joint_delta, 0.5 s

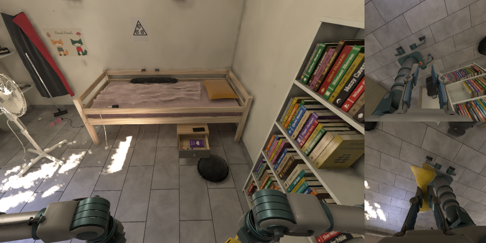R joints 138 55 -102 141 -58 87 -33, 285 -186 1021, 0 1 -100, -91 -42 -1, 10. L joints 145 57 -116 144 118 -80 144, 282 201 988, 0 0 -100, 90 -43 0, 30. Torso joints 272. Base. Head 0 38. Camera 140 0 1588, 79 0 -62, 0 -100 0

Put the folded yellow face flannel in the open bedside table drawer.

R501501500501501500504496 L501500501502500500502500 B561509501
